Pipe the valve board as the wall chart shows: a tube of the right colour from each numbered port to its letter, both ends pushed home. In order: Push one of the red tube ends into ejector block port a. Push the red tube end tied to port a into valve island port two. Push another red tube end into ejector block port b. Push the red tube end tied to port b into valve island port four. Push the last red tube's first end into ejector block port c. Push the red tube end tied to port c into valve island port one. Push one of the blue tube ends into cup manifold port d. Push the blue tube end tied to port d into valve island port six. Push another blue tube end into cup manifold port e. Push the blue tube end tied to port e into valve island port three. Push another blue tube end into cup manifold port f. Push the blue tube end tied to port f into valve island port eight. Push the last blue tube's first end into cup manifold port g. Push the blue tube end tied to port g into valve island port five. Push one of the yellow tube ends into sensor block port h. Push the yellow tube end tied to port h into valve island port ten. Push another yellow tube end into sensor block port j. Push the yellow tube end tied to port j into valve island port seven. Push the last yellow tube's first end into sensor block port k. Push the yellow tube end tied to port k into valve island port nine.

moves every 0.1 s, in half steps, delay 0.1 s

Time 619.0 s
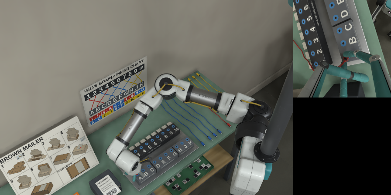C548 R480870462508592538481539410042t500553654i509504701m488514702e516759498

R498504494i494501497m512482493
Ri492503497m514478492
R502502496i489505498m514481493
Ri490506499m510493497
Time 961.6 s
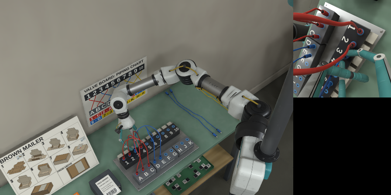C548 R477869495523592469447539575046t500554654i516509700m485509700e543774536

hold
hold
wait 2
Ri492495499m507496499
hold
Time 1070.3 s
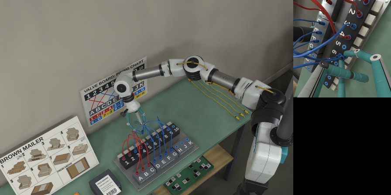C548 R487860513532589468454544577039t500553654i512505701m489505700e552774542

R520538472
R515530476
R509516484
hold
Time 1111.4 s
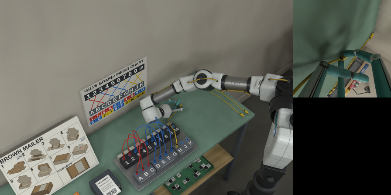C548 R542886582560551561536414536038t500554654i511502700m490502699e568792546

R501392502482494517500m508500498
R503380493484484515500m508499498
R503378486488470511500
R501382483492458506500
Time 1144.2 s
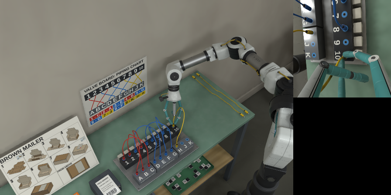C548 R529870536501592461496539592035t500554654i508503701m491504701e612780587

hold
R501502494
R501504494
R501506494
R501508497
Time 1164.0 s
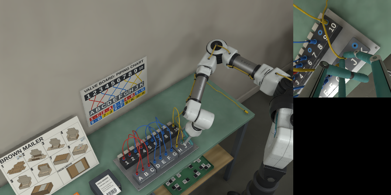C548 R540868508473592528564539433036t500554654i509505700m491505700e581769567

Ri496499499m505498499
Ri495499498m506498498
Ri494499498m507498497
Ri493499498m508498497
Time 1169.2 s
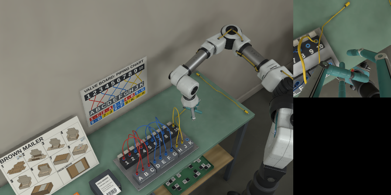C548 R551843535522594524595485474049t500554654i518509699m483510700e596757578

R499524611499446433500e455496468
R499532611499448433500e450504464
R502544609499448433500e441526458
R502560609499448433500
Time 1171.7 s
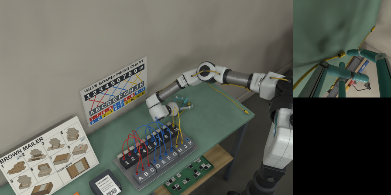C548 R554888584564547561534412533049t500554654i518509699m483510700e572792552

R507512503
R506506501
hold
Rt500499501
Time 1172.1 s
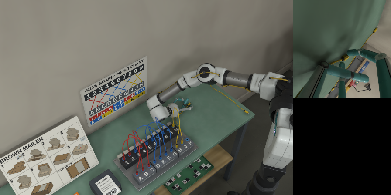C548 R555890585564547561534412533050t500554654i518509699m483510700e572793552

Rt500498501
Rt500497502
Rt500496502
Rt500496503i496498501m505497501
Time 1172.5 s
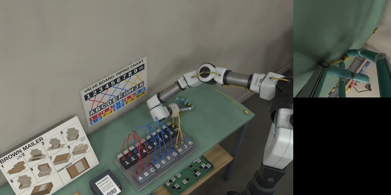C548 R555890585563548561534412533049t500554654i518509699m483510700e572793553

hold
Rt500497503i495498500m506497500
Rt500498503i494497499m507497499
Rt500499503i494497499m505497499
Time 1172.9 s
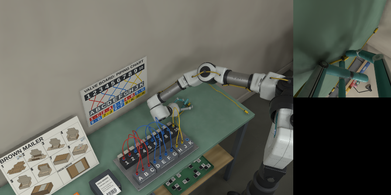C548 R555890585563548561535412534041t500552655i513507700m488507700e572792553

Rt500500502i494497500m506497499
Rt500501500i494497500m508495498
Rt500502497i493497499
Rt500502495i491495497m509493496
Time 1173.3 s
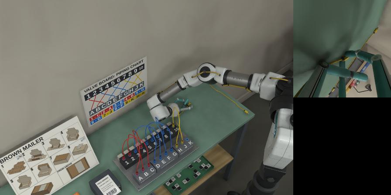C548 R555890585563548561534412533040t500553656i512507701m489507701e572793553

Rt500502495i490495496
Rt500500499
hold
hold
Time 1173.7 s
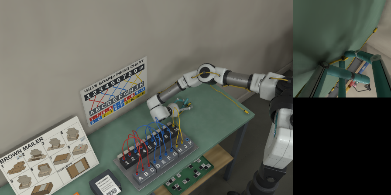C548 R555890585564547561534412533040t500555652i511506701m490506700e572793552

R502482499498500501500t500499503i496498499m507495497
R502462499498502504500t500498504
R503434501496502505500m507497498
R506414501496502508500t500499500m505501499
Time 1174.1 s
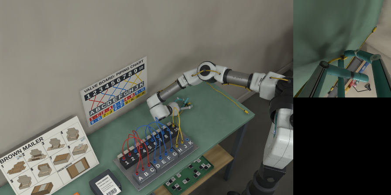C548 R555886585563548560535413534038t500553656i512505701m490502699e573789555

R508396502493498507500i494499498m505502499
R514382503491492508500t500501499i494498498m505501499
R520376501493478507500
R527376497494466506500
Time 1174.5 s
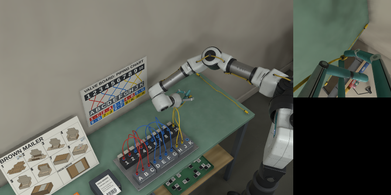C548 R556870586559554560538416538038t500553655i512504701m490504700e578777563

R528380488498454501500
R527384480502448499500
R521386470505446497500
R511388462505448497500
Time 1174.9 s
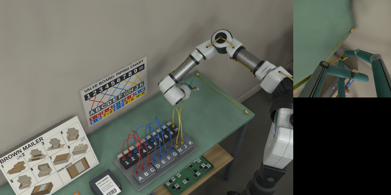C548 R559848585537555575525417549038t500554655i512504701m490504700e589754573

R495388456505456497500
R478390452503466498500
R463394448503476498500
R456400445502484499500
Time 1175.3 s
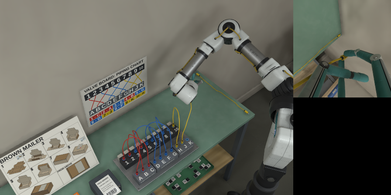C548 R557832579520554582514416552038t500554655i512504701m490504700e593744572

R455402439502488499500e482438459
R457406432500492500500e480430448
R462408424502492499500e477418433
R465414418502490499500e479420428
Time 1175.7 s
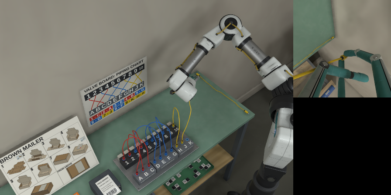C548 R548814567514553583509415553038t500554655i512504701m490504700e589729562

R463420414502484499500e482430430
R458426411500478500500e487432430
R450436411497470499500e492434426
R443444411497464499500e494442432
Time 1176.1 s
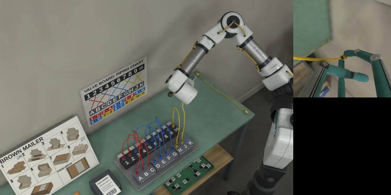C548 R541803555506553585504415553038t500554655i512504701m490504700e587720553

R437456412497458499500
R435468416496452501500
R434480426494446499500
R439492437492442498500
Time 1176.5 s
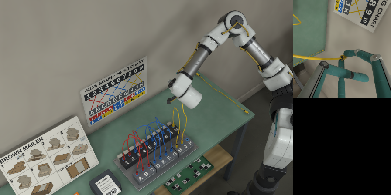C548 R527796539482555581488417554038t500554655i512504701m490504700e585711541

R441502448491442497500
R442512457488442496500e521518546
R441524465484444491500
R438536472480446487500
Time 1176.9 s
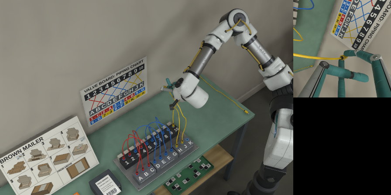C548 R517797531461560570470420552038t500554655i512504701m490504700e588710544

R436550483472454480500
R436564490466464474500
R442576500462478468500
R450580507459490463500
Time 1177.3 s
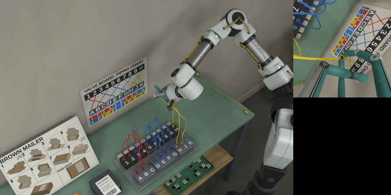C548 R505807527454575548448434553038t500554655i512504701m490504700e590718555

R460578512457500461500
R468574517457506461500
R475570517457508461500
R479568516457510461500
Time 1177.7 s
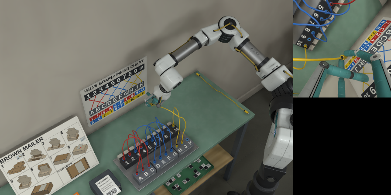C548 R500822528474593527435462566038t500554655i512504701m490504700e587732562

R486570514456510462500
R487572513457512464500
R492574513457512464500
R494576509457512464500
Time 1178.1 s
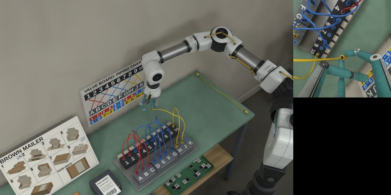C548 R498837529500600500436500577038t500554655i512504701m490504700e580751563

R499578503457512464500
R503582498459512463500
R511582491463510462500
R515584483470508465500
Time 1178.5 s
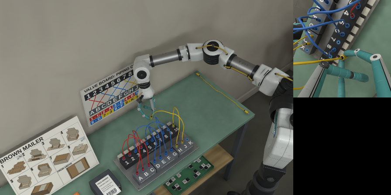C548 R499850528521594475445533577038t500554655i512504701m490504700e572768557

R521580474478506474500
R524572467486504483500
R526558466
R524548467
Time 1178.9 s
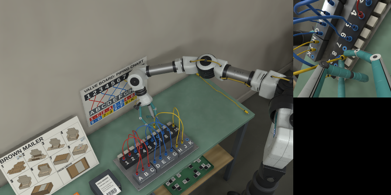C548 R504863523532588464452548574038t500554655i512504701m490504700e569781551

R520536472
R517528479e502508503
R512516485
hold
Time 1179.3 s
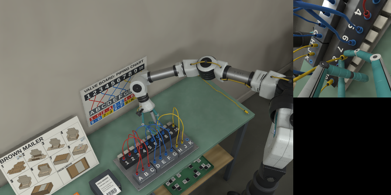C548 R506868520532588464452548574038t500554655i512504701m490504700e570783552

hold
hold
R505502497498500504500
R508504497497500507500
R508508497
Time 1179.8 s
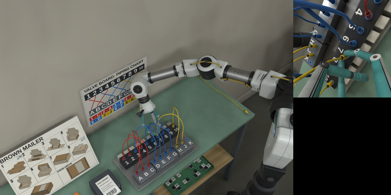C548 R506869519532588464452548574038t500554655i512504701m490504700e570782553

R506508498498500504500
R502508496
R502508496
hold
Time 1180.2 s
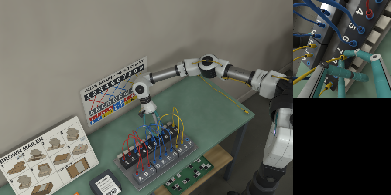C548 R507871519530588463451548573038t500554655i512504701m490504700e572783555

R503502498
R502500499
hold
R501500497
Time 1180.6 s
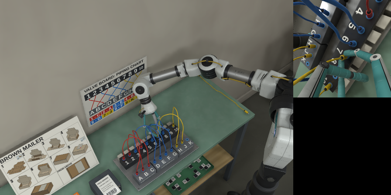C548 R507872519530588462451548573038t500554655i512504701m490504700e572783555

hold
hold
Rm506499498
R501498494m506498498
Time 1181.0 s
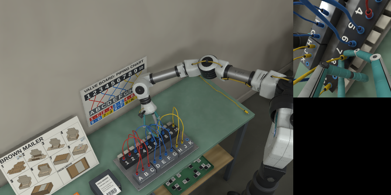C548 R507872519530588462451548573038t500554655i512504700m490503700e572783555

Ri495499499m506497498
hold
R501498497i495498499
Ri495498498
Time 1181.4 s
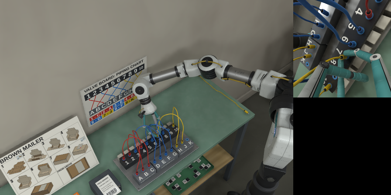C548 R507872519530588463451548573038t500554655i512503701m490502699e572783555

hold
hold
Ri488501498m508504500
Ri483502497m511505500
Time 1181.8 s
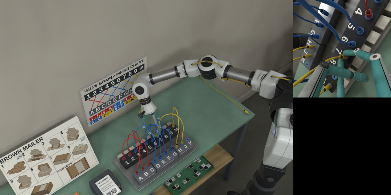C548 R507872519530588462451548573038t500554655i512503700m490501699e572784555

Ri481504496m515507499
Ri479503495m519505497
Ri478500493m522502494
Ri480498493
